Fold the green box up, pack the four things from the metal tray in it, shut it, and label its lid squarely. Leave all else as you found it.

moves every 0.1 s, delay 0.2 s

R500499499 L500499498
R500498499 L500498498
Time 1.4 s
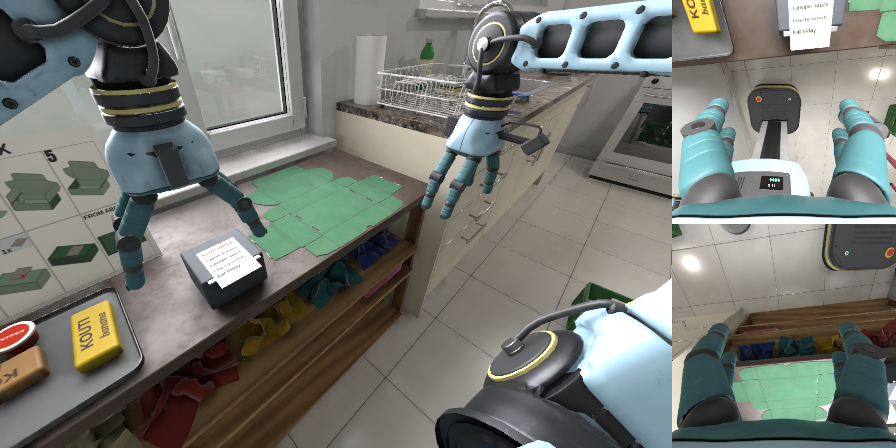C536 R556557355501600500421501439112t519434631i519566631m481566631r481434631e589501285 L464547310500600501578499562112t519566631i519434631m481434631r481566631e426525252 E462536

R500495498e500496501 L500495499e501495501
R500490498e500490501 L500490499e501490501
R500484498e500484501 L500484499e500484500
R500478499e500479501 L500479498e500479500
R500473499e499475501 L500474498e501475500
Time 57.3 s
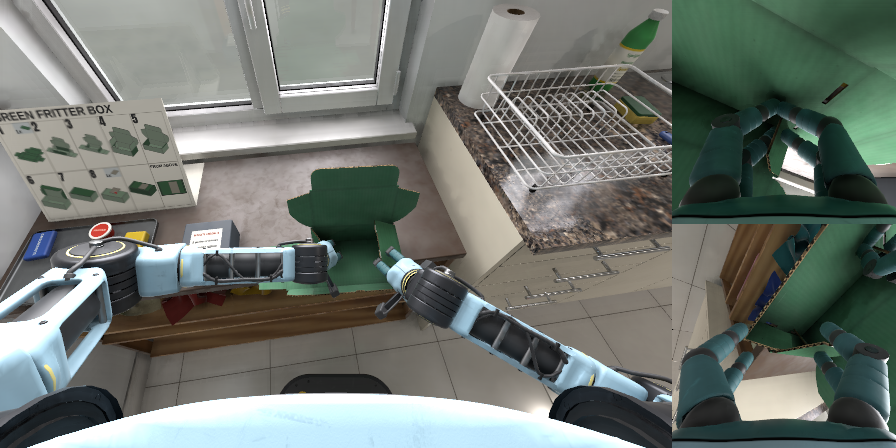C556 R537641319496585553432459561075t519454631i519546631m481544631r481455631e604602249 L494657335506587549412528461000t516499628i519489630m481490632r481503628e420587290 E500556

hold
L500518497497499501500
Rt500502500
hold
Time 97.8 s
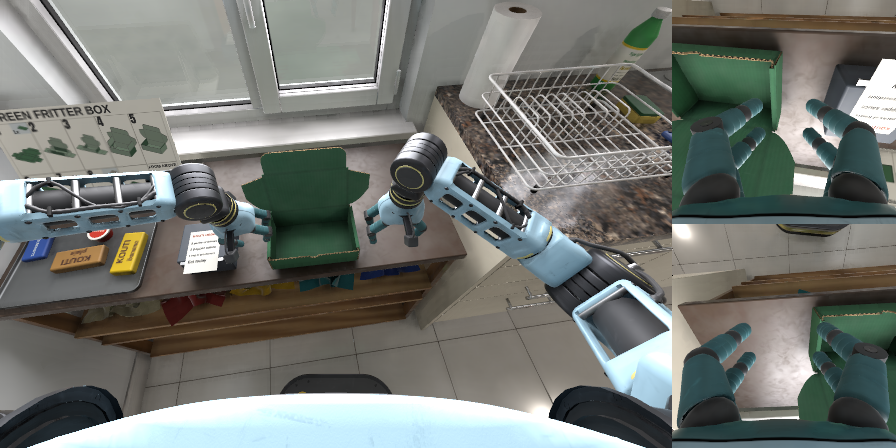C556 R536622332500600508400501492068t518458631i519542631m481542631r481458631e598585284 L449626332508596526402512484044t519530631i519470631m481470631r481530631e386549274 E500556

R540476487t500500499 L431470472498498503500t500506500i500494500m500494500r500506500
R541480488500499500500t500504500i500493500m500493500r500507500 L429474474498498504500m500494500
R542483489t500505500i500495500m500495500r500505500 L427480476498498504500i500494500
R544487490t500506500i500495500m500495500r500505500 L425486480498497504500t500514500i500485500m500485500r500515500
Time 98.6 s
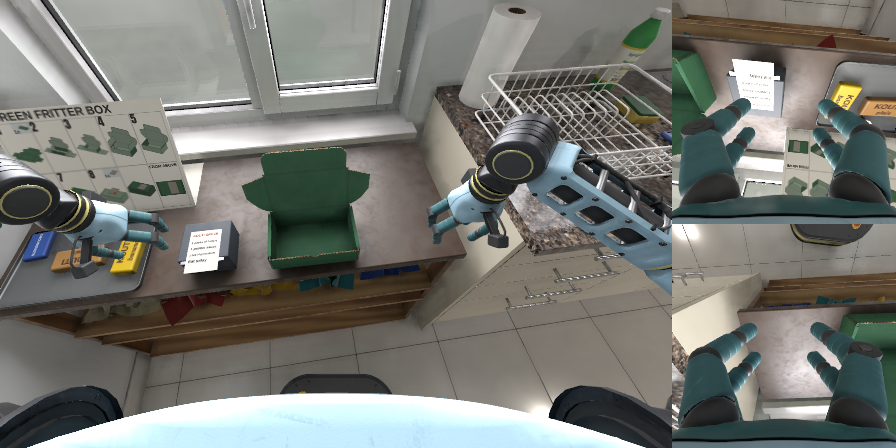C556 R563611326500600509400500491052t518465631i519534631m481534631r481466631e618572271 L403612318501597523402506479069t519543631i519458631m481457631r481543631e376550235 E500556

R544499497t500501500i500498500m500498500r500502500 L426500487498497504500t500520498i500476497m500476497r500524497e503503484
R531499498t500505499i500490498m500491498r500509498 L447500490t500527492i500471492m500471492r500529492e502502490
R516499499t500499500i500501500m500501500r500499500 Lt500520492
Rt500503500i500496500m500497500r500504500
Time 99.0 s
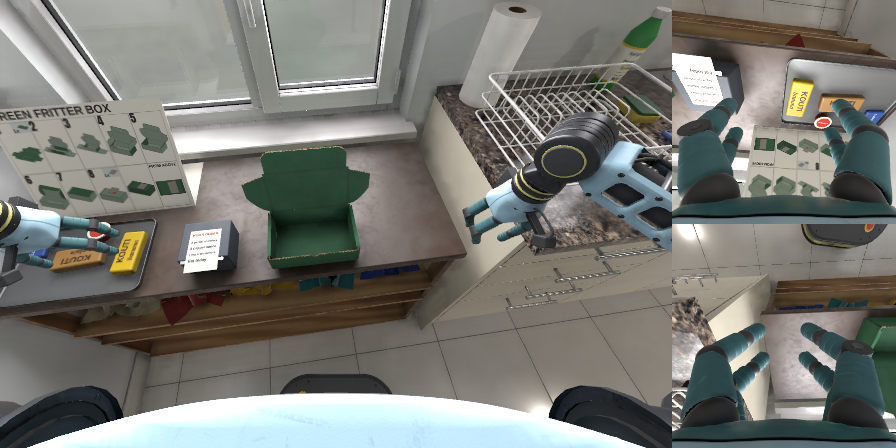C556 R579609325500600509401501490032t518474630i519523630m481523630r481477630e627562259 L375611313496598521403501476112t518567629i519433630m481433630r481567630e378552224 E500556

Rt500499501i500505501m500505502r500495502 L498500499
R501500499
Rm500503501
B501503499
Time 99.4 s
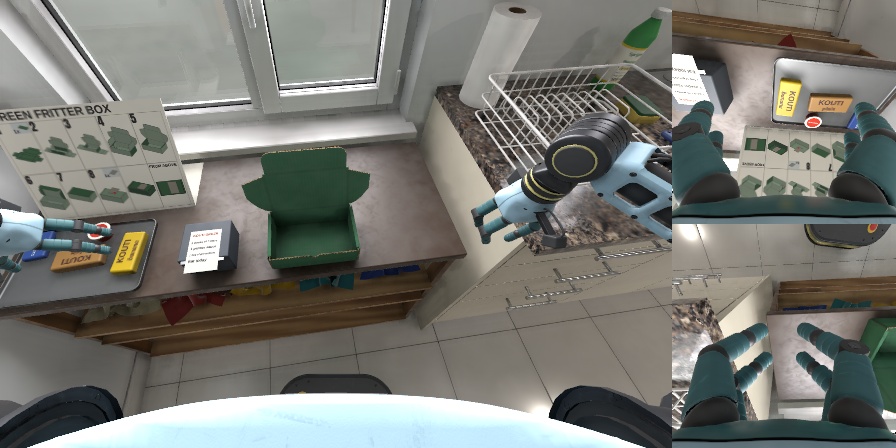C556 R580610325500600508401501490032t518475631i519523631m481524631r481477631e627561259 L373611313495598521403500475112t518578623i519422624m481422624r481578624e378552223 E500556

Rr500499500 B504513498
B509527497
L496502500500500500500 B513540495
B516549494
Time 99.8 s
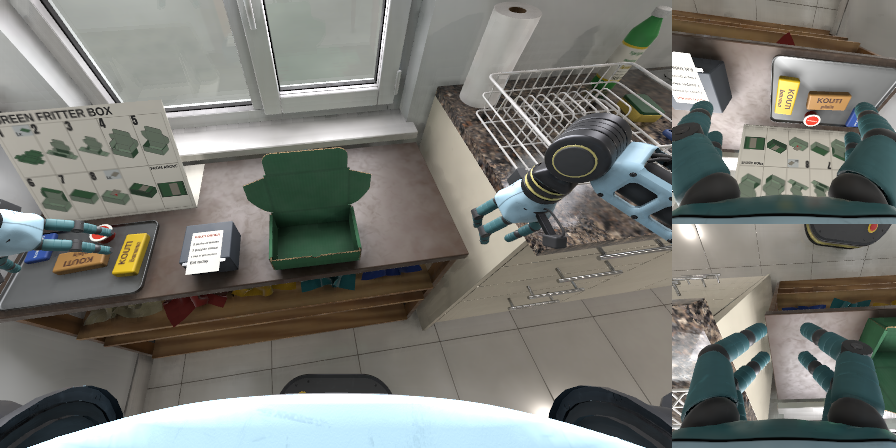C556 R580610326500600509401501490034t518475631i519525631m481525631r481475631e625561260 L372610313494597521403499475112t518578623i519422624m481422624r481578624e375552224 E500556

B518554493
B518554493
B517550493
B514541494
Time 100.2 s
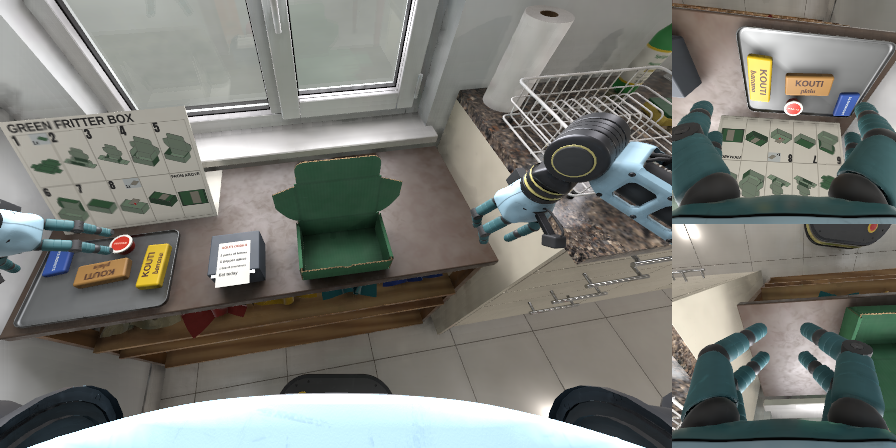C556 R581610325501600508401502490034t518475631i519525631m481525631r481475631e628561259 L373612313494598521403500475112t518578623i519422624m481422624r481578624e379552223 E500556

B510529496
B505516498
L504497498
hold
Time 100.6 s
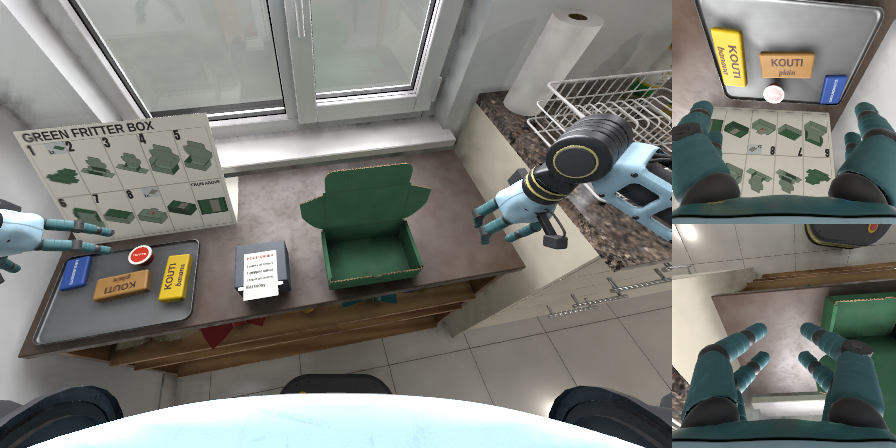C556 R582609325501600508401502490034t518475631i519525631m481525631r481475631e629561257 L374612312494598521403500475112t518578623i519422624m481422624r481578624e380552222 E500556

hold
hold
hold
hold
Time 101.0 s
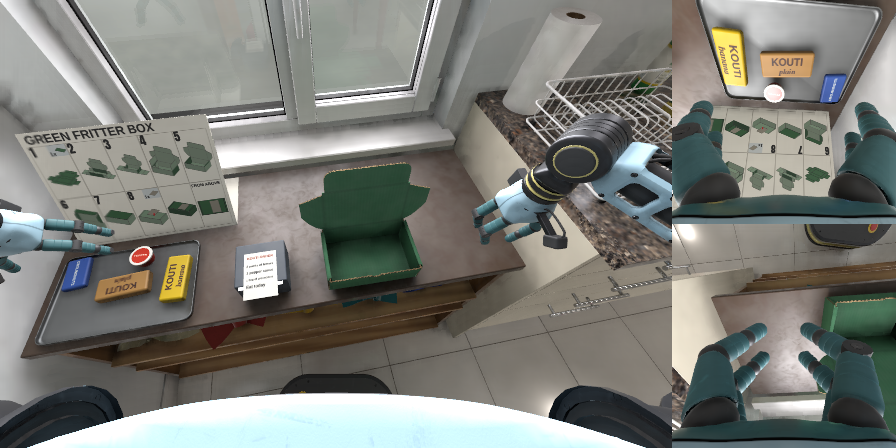C556 R580610325500600509401501490034t518475631i519525631m481525631r481475631e627561259 L373611313494598521403499475112t518578623i519422624m481422624r481578624e377552224 E500556

hold
hold
R501501499 L501500499
R500505499e500506501 L500505499e500505501
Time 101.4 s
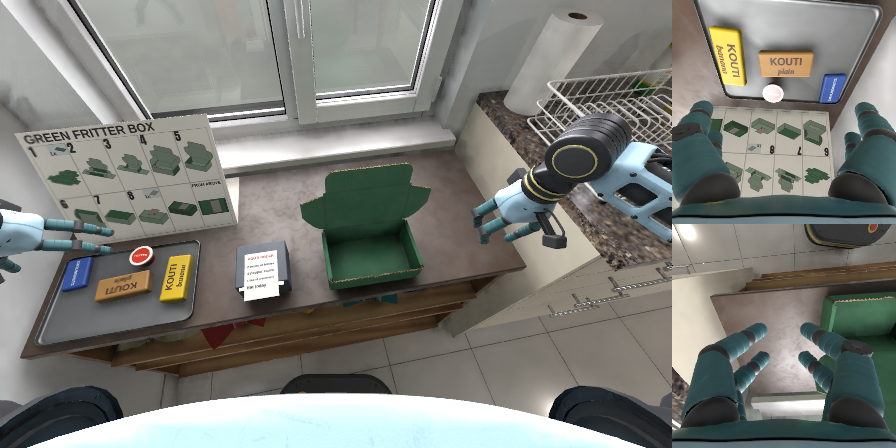C556 R580610325501600508401501490034t518475631i519525631m481525631r481475631e627561259 L373611313494598521403499475112t518578623i519422624m481422624r481578624e378552223 E500556

R500513499e500514501 L500513499e500514501
R500522499e500524500 L500522499e500524500
R501529499e500528500 L501529499e500528501
R501533499e499530500 L501533499e500528501
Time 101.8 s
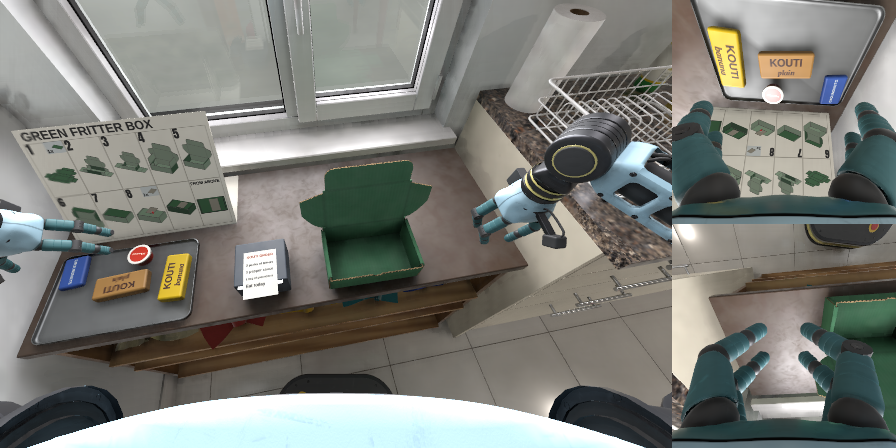C556 R580610325501600508401501490034t518475631i519525631m481525631r481475631e627561259 L373611313494598521403499475112t518578623i519422624m481422624r481578624e378552224 E500556

R501532499e500528500 L501531499e500526501
R500529499e500528500 L500528499e500526501
R500524499e500527501 L500523499e500528500
R500516499e500522501 L500516499e500524500
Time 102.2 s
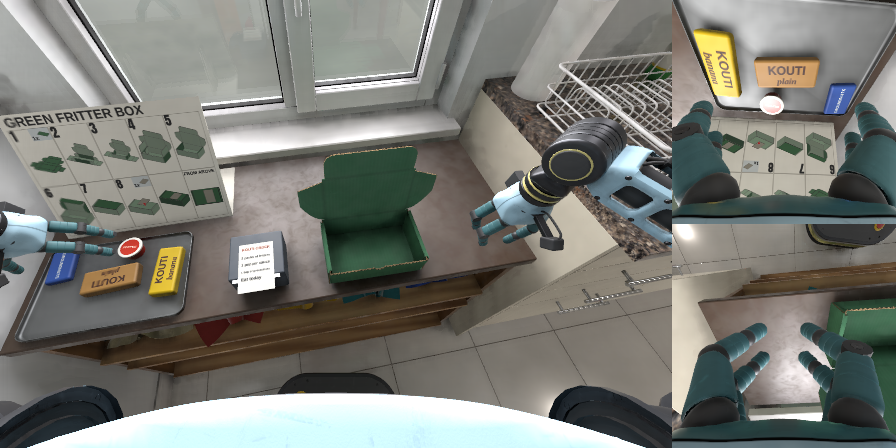C556 R580611325500600508401501490034t518475631i519525631m481525631r481475631e627562259 L373613313494598521403499475112t518578623i519422624m481422624r481578624e378552224 E500556

hold
hold
hold
hold
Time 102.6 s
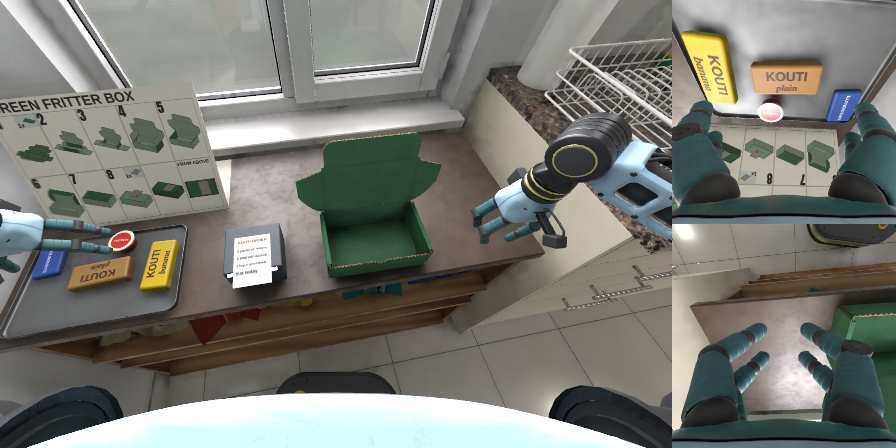C556 R580609325500600509401501490034t518475631i519525631m481525631r481475631e627561259 L373611313494598521403499475112t518578623i519422624m481422624r481578624e378552223 E500556

E508500
E530500
E555500
E567500
E557500
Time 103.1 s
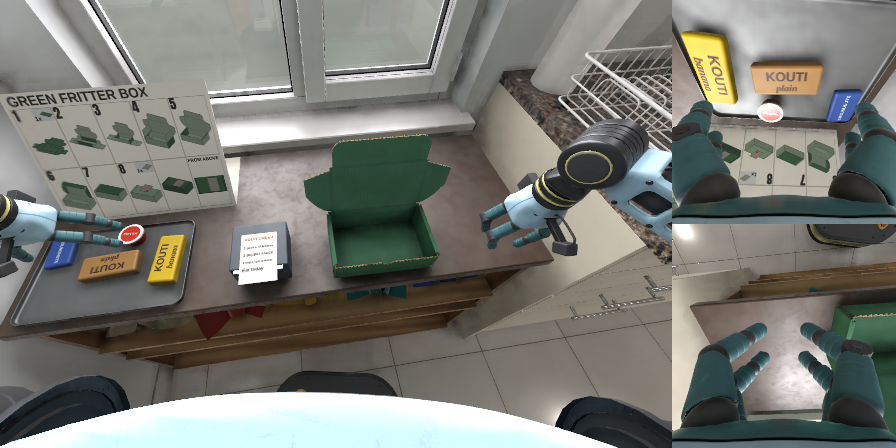C556 R589610317501600508400501500034t518475631i519525631m481525631r481475631e629561246 L381611325496598522401499485112t518578623i519422624m481422624r481578624e377552236 E506556

hold
hold
hold
hold
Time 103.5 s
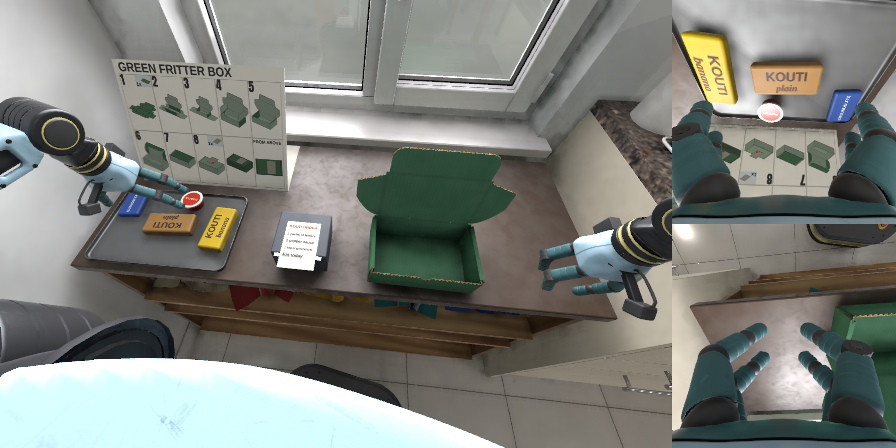C556 R603610299503600508402501519034t518475631i519525631m481525631r481475631e629561222 L401611347500598522400499504112t518578623i519422624m481422624r481578624e380552260 E517556

hold
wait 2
L499517500
L498535501500499500500
L497548501
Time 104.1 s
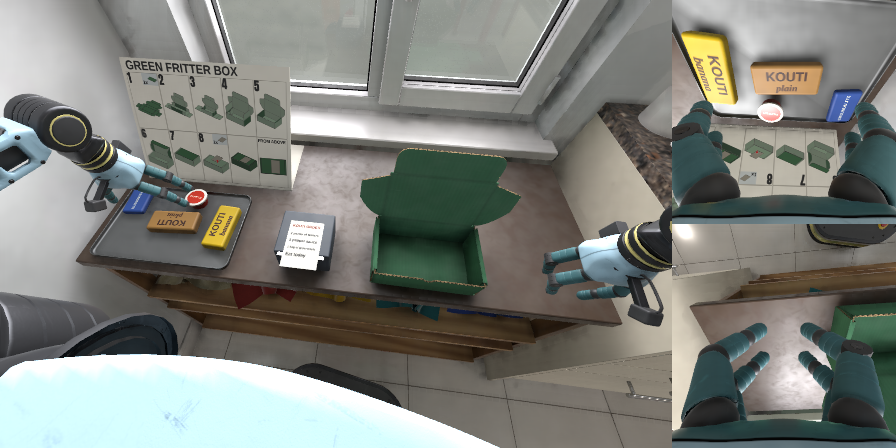C556 R604610299503600508402501520034t518475631i519525631m481525631r481475631e629561221 L402612348501598522400499505112t518578623i519422624m481422624r481578624e380552261 E517556

L496550501
L497545499
L498537498
L499530498
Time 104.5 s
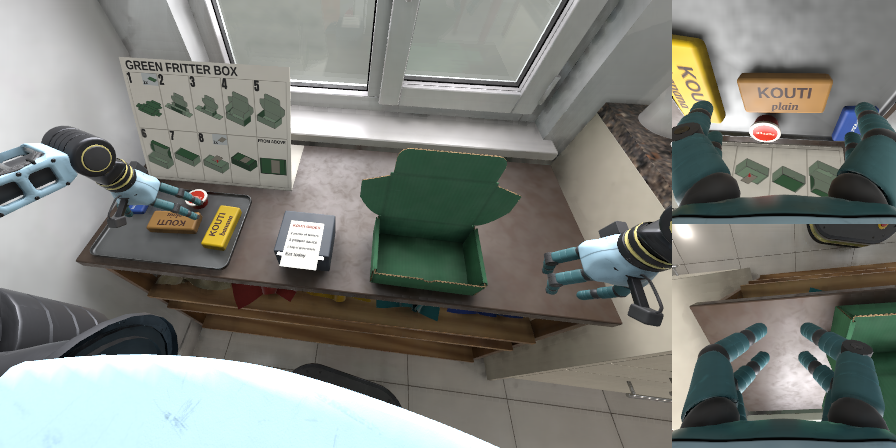C556 R604610299503600508402501520034t518475631i519525631m481525631r481475631e629561221 L401629349500598521400500504112t518578623i519422624m481422624r481578624e381551265 E517556

L500524499t500495503i500506504m500507504r500495503
L500514499
L500504498t500490507i500512507m500512507r500489507
L500497498t500489506i500501501m500512505r500488506
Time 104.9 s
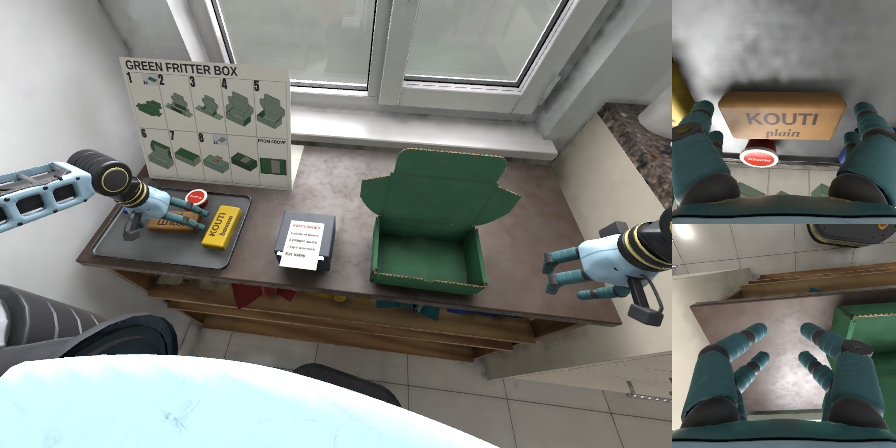C556 R604610298503600508402501520034t518475631i519525631m481525631r481475631e629561221 L400638349500598522400499504112t518575625i519425626m481425626r481575625e381551269 E517556

L500496498t500502499m500511504r500488505
L500497498t500496502i500507503m500502501r500498501
L500496499t500492503i500518507m500511504r500493502
L501490499t500484506i500525508m500519506r500484505
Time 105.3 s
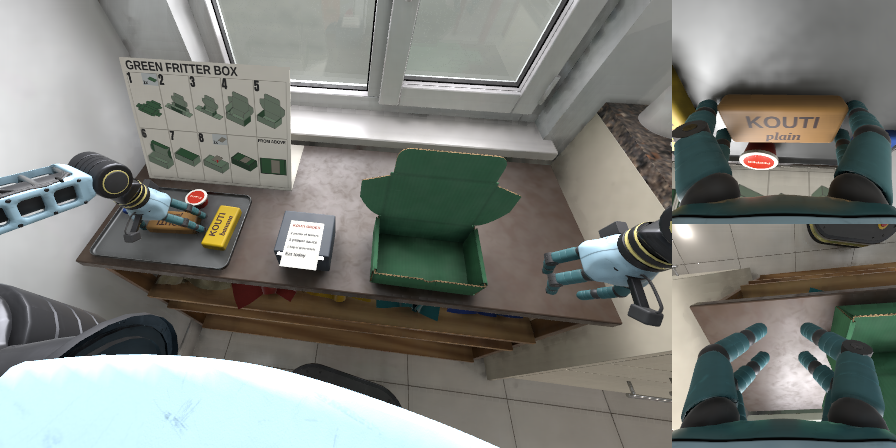C556 R604610299503600508402501520034t518475631i519525631m481525631r481475631e629561221 L400638348500598522400499504112t518573627i519425627m481431629r481568630e381551268 E517556

L501483499m500520506r500482505e499503492
L500478499i500518505m500517505
L500476499t500489504i500517505m500517505r500482505
L500483499t500482505i500523505m500518503r500482503
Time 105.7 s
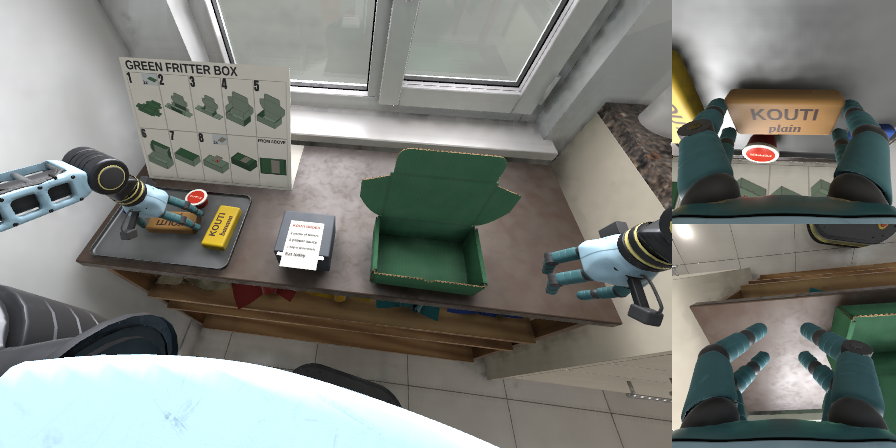C556 R604610299503600508402501520034t518475631i519525631m481525631r481475631e629561221 L400633348500598522400499504112t518567630i519434631m481442633r481559633e381551266 E517556

Li500524505m500514501r500485502
Lt500489502i500517502m500511500
Lt500507497i500488496m500484495r500515496
Lt500506497i500491497m500489497r500510497
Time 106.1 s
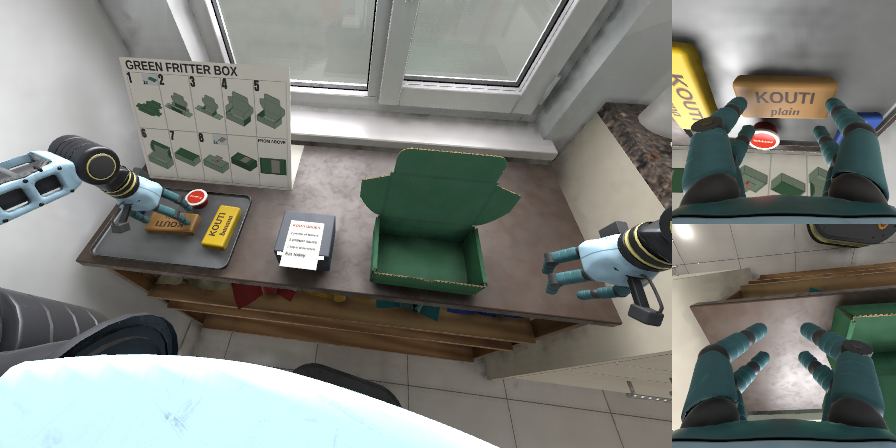C556 R604610299503600508402501520034t518475631i519525631m481525631r481475631e629561221 L400629348500598522400499504077t518550635i519457636m481460636r481541636e380551264 E517556

Lt500499499i500501499m500500499r500499498
Lt500489501i500516500m500516500r500484500
Lt500489501
Lt500493500i500511500
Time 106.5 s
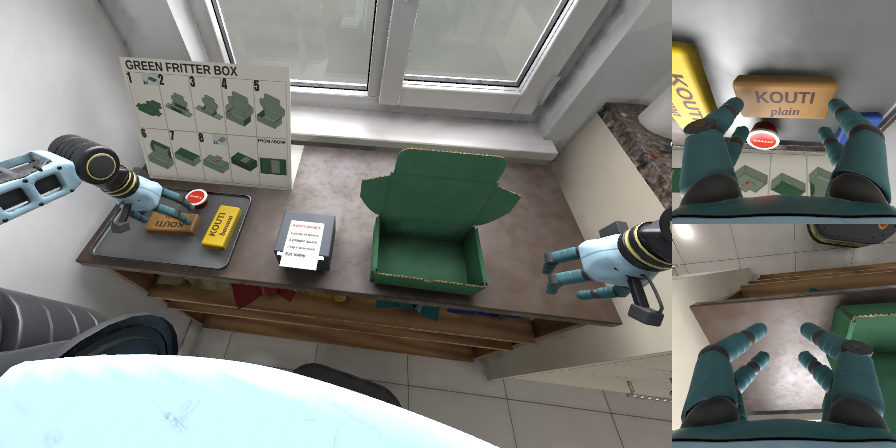C556 R604610299503600508402501520034t518475631i519525631m481525631r481475631e629561221 L400629348500598522400499504079t519550633i519455634m481455634r481544634e380551265 E517556

Lt500513497i500480497m500479497r500521497
hold
L501498499t500513498
L501498499500499500500
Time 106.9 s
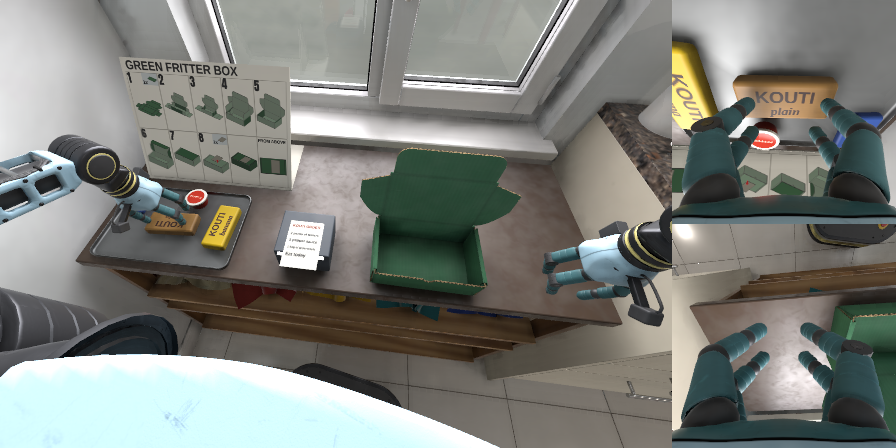C556 R604610299503600508402501520034t518475631i519525631m481525631r481475631e629561221 L400629348500598522400499504088t519554632i519450633m481450633r481550633e380551264 E517556

hold
hold
hold
L500502498t500508499i500491499m500492499r500509499
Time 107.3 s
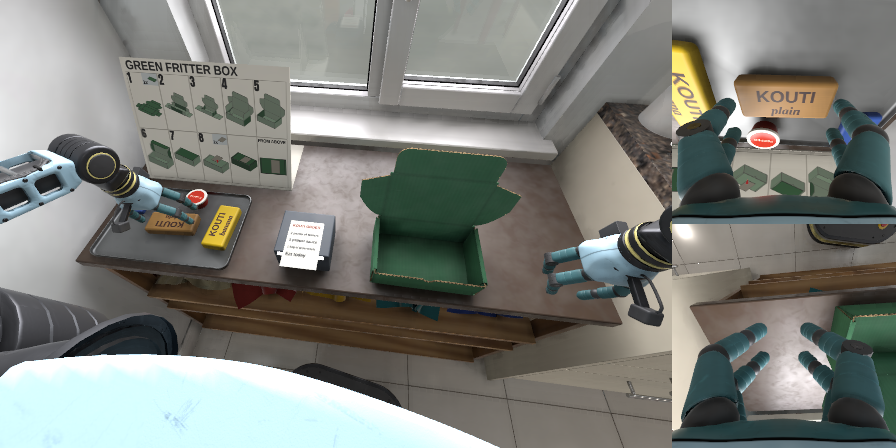C556 R604610299503600508402501520034t518475631i519525631m481525631r481475631e629561221 L401628348500598522400499503102t519559631i519441631m481441631r481559631e380551265 E517556

L500505497500501500500t500506500i500494500m500494500r500506500
L499508497t500516493i500483493m500483493r500516493
L499509497t500513493i500486493m500486493r500514493
L499512498i500488493r500512493
L500516499t500505497
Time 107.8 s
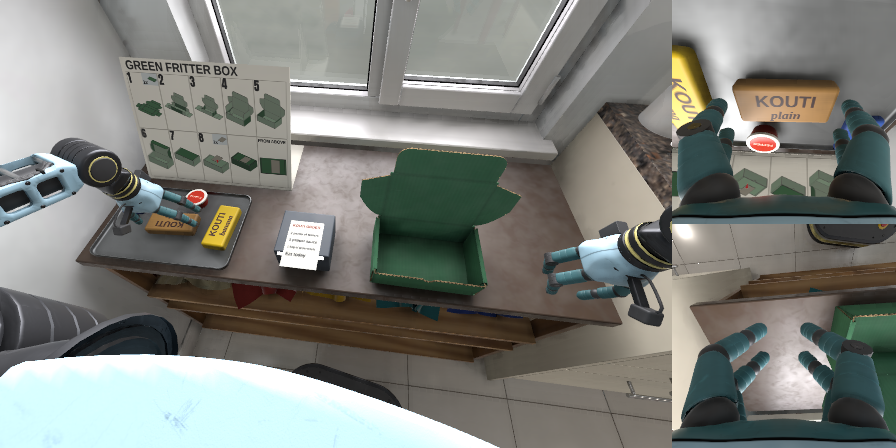C556 R604610299503600508402501520034t518475631i519525631m481525631r481475631e629561221 L400631347500598522400499504112t518574626i519428627m481427627r481572627e380551265 E517556

L500519499
L499519499t500496503i500505503m500505503r500495503
L500512498i500505503r500495503
L500504498t500490506i500510506m500511506r500490506
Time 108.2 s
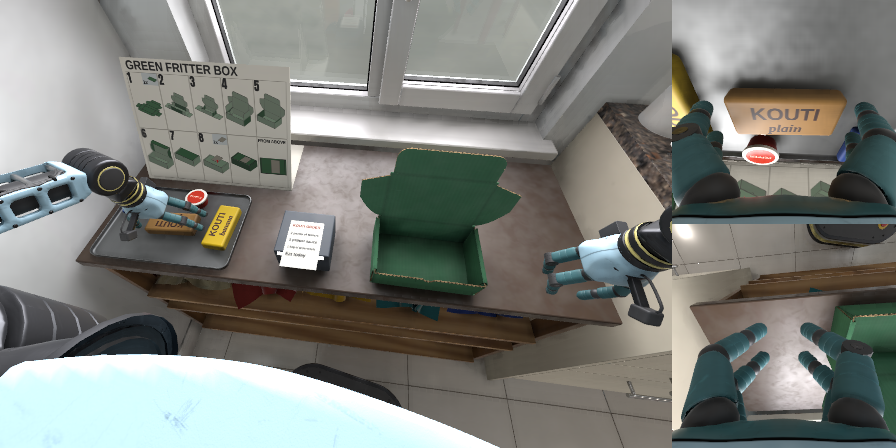C556 R604610299503600508402501520034t518475631i519525631m481525631r481475631e629561221 L400636347500598522400499504112t518578624i519422623m481422624r481578623e381551267 E517556

L500498498t500492504i500511506m500511505r500489506
L500496498t500501499i500498499m500511504r500489504
Lm500498499r500490503
L500496499t500494503i500507503m500504502r500496502
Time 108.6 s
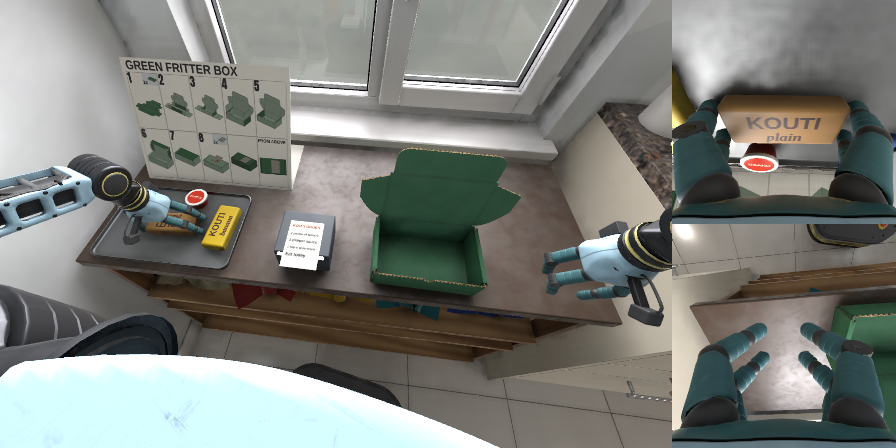C556 R604610299503600508402501520034t518475631i519525631m481525631r481475631e629561221 L400638347500598522400499504112t518573627i519427627m481431629r481569629e381551267 E517556

L500490499t500488506i500517507m500513505r500488505
L501482499t500483506i500524508m500523507r500481505
L501476499r500480505
L500475499i500518505m500519505
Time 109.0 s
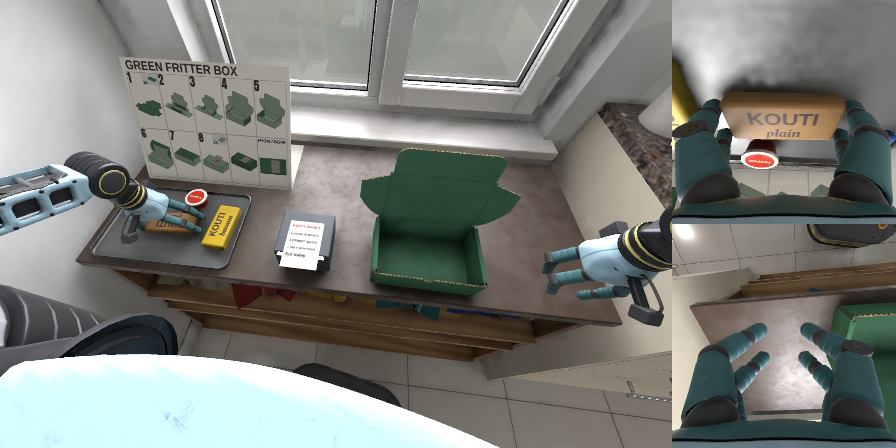C556 R604610298503600508402501520034t518475631i519525631m481525631r481475631e629561221 L400635347500598522400499504112t518568630i519431629m481433630r481566631e381551266 E517556

L500482499
hold
hold
hold
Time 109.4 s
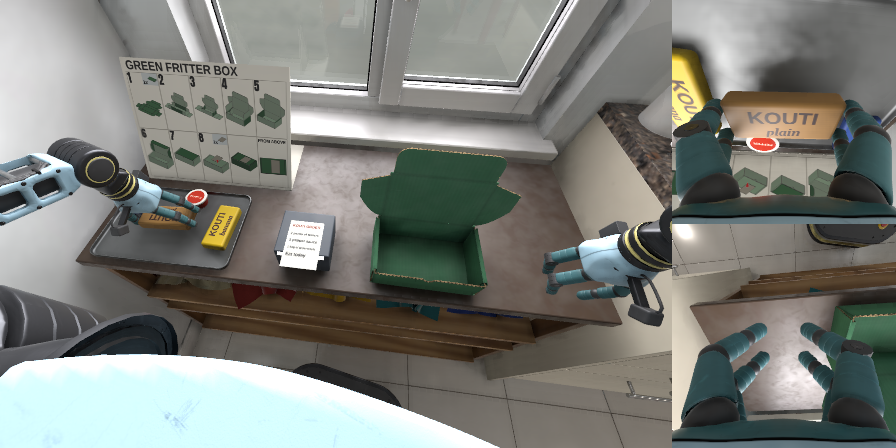C556 R604610299503600508402501520034t518475631i519525631m481525631r481475631e629561221 L400629347500598522400499504112t518567629i519431629m481433630r481565631e380551264 E517556

hold
L517477497500501500500e500503497
L536459494e500503498
L558458490e501501506
L571473487500502500500e502498517
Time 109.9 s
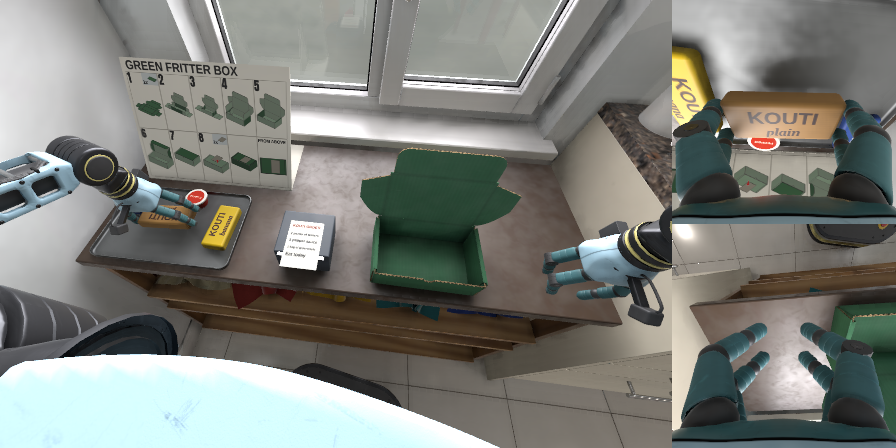C556 R604610298503600508402501520034t518475631i519525631m481525631r481475631e629561221 L403625347501598522400500505112t518567629i519431629m481433630r481565631e380551262 E517556

L579486485
L582493484500502500500
L582496482500502500500
L583497482
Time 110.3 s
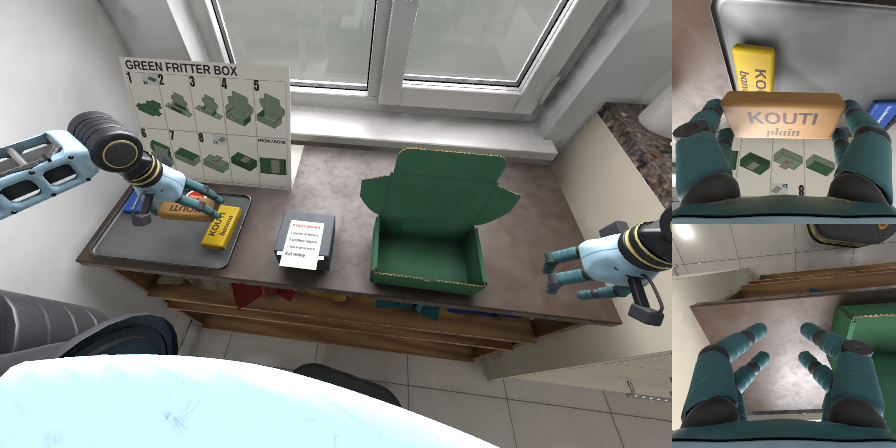C556 R604610299503600508402501520034t518475631i519525631m481525631r481475631e629561221 L427616343500598522400499506112t518567629i519431629m481433630r481565631e381550271 E517556

L584497481500502499500
Re500500500 L584497481500502499500e538490568
L584497481500503499500e549490569
L583497482t500490503r500480504e558490566
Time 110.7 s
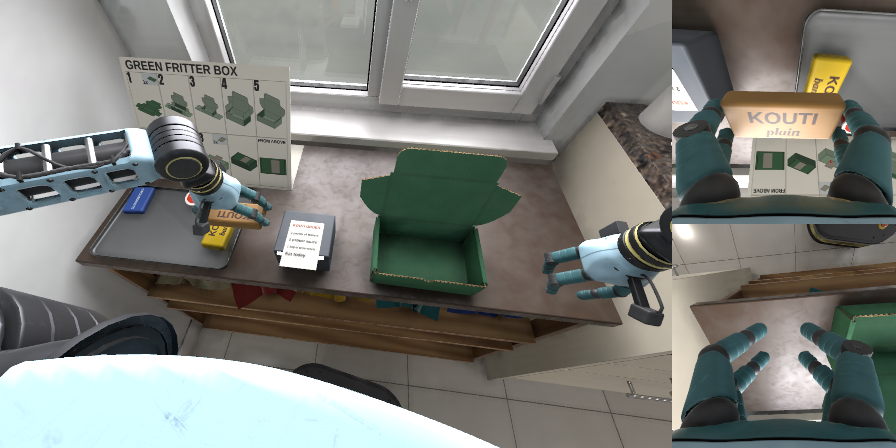C556 R604609298503600508402501520034t518475631i519525631m481525631r481475631e629561221 L452615338499597522400498507112t518567629i519431629m481433630r481565631e387548286 E517556

L584497482e567492561
L584496482500502498500e574494552
Re500500500 L584495482e580496543
L583495483500502499500e583497533
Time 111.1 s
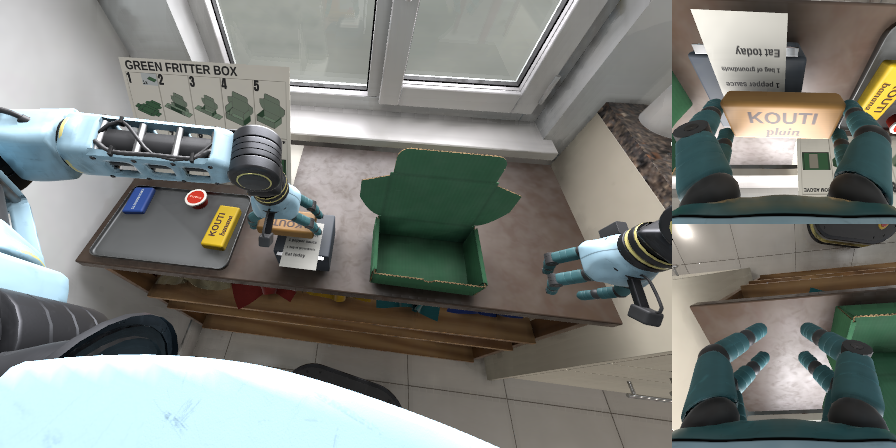C556 R604610298503600508402501520034t518475631i519525631m481525631r481475631e629561221 L484614332500597522400498510112t518567629i519431629m481433630r481565631e412544314 E517556

Re500498500 L580496485500502499500
L575499488
L569501494500502498500
L564503499
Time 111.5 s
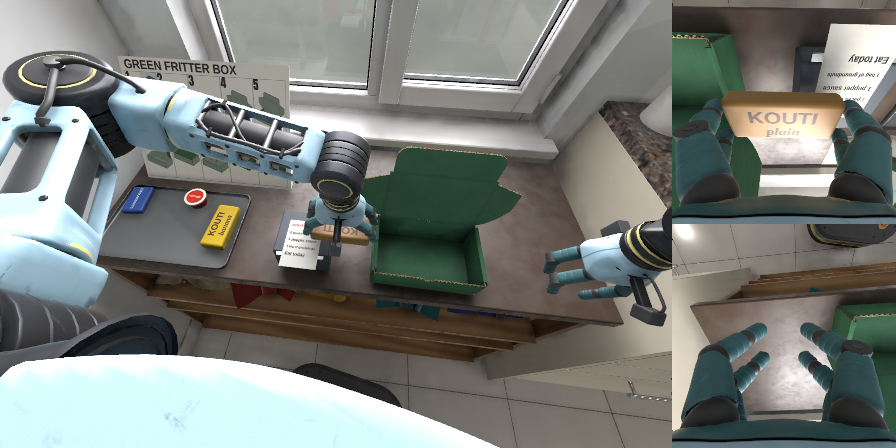C556 R603609298503600508402501520034t518475631i519525631m481525631r481475631e628561221 L511612328500598522401497511112t518567629i519431629m481433630r481565631e440543324 E517556

L560504504
L557504506
L555505508
L551505507
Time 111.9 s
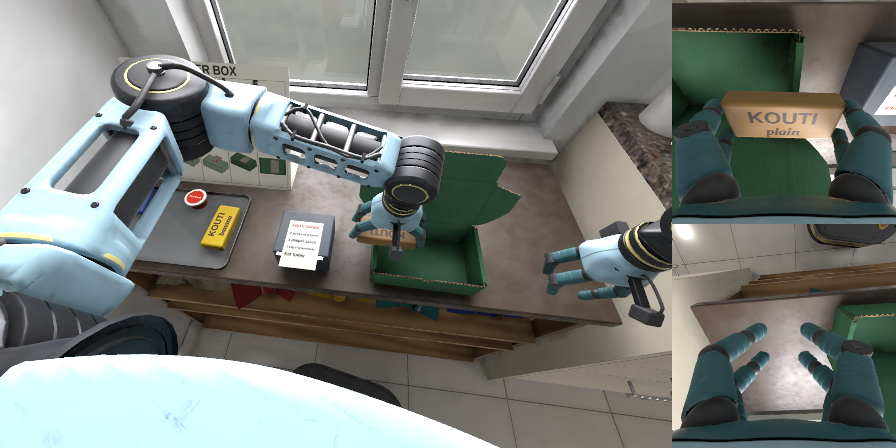C556 R603610298503600508402501520034t518475631i519525631m481525631r481475631e628561221 L534614328501598522401498512112t518567629i519431629m481433630r481565631e460546323 E517556

L536503505
hold
hold
L500499500
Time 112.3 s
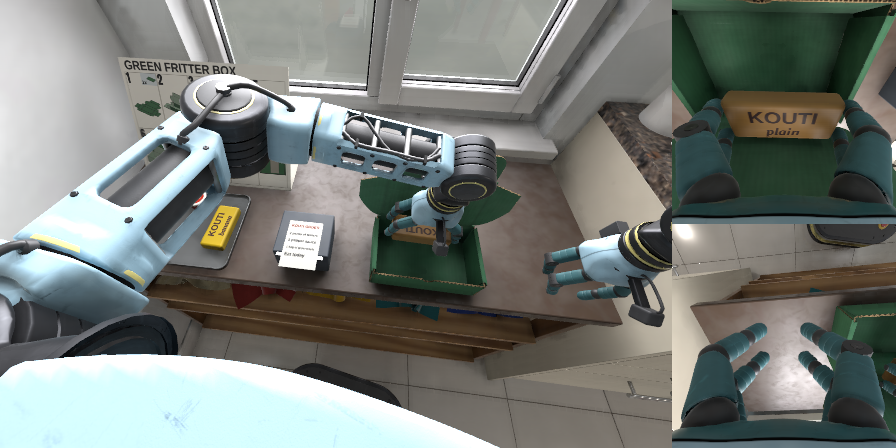C556 R603610298503600508402501520034t518475631i519525631m481525631r481475631e628561221 L549616331501598522401498512112t518567629i519431629m481433630r481564631e473549320 E517556

hold
hold
L500514500
L500529501
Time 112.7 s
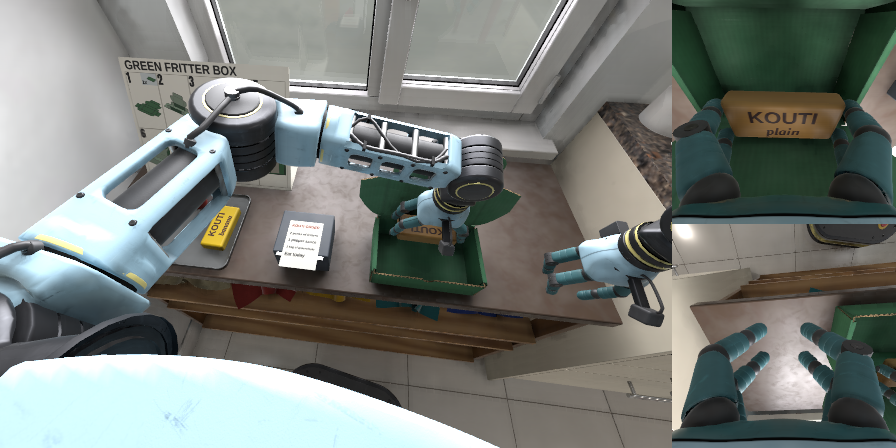C556 R603610298503600508402501519034t518475631i519525631m481525631r481475631e628561221 L550616331502598522401499513112t518567629i519431629m481433630r481564631e473549319 E517556

L499539502i500517505r500480505
L499540502e507519495
L499535500e507516495
L499529499e504512496
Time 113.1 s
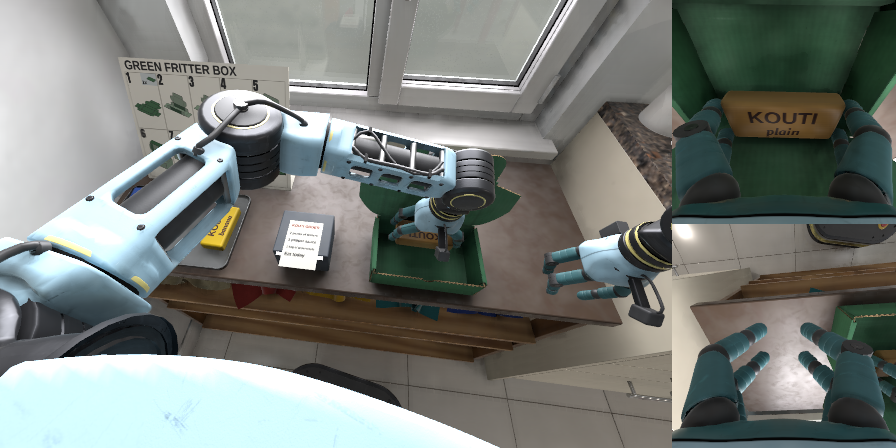C556 R603610298503600508402501520034t518475631i519525631m481525631r481475631e628561221 L550626331501598522401499513112t518567629i519431629m481433630r481565631e474555318 E517556

L499522499
L498516499t500493502i500513504m500514504r500484504
L499509500t500498501i500504502m500505502r500495502
Lt500501500i500499499m500499500r500501500
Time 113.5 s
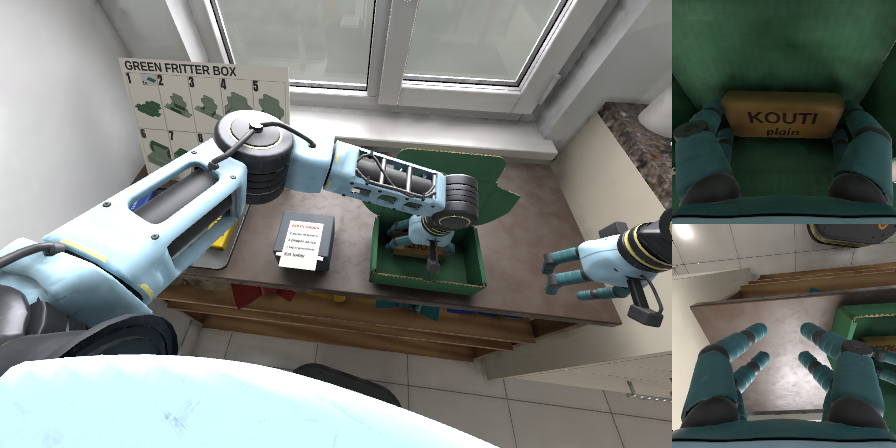C556 R603610298503600508402501520034t518475631i519525631m481525631r481475631e628561221 L550636332502598522401499513112t518567629i519431629m481433630r481565631e476559317 E517556

Lt500503500i500497498m500497499r500503499
Lt500505499i500496497m500496498r500505498
Lt500508496i500491494m500494496r500509495
L498500499m500495497
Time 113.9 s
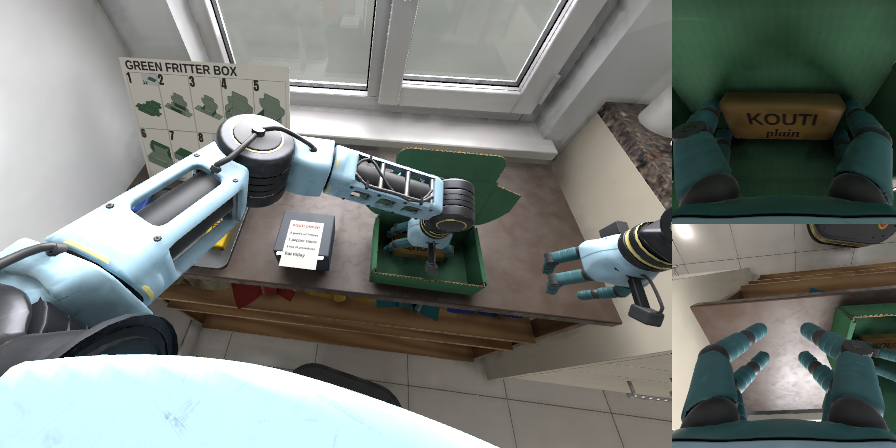C556 R603610298503600508402501520034t518475631i519525631m481525631r481475631e628561221 L551637332502597522401499513112t518570629i519428627m481429629r481567630e476559317 E517556

Lt500503498i500496498m500498499r500504498
Lt500499500i500503502
Lt500497501i500506504
Lm500501500
